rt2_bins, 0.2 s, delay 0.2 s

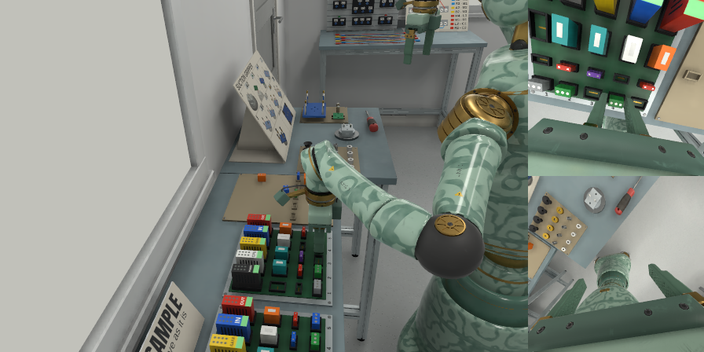R 393 -122 304, 0 0 -100, 0 -100 0, 110. L 294 468 27, 1 0 -100, 60 -80 0, 31. Base. Camera -103 999 621, 62 -58 -53, -71 -70 -6

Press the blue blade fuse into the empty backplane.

0 128 128 128 128 128 128 0 148 112 137 128 128 128 184 128 128 128
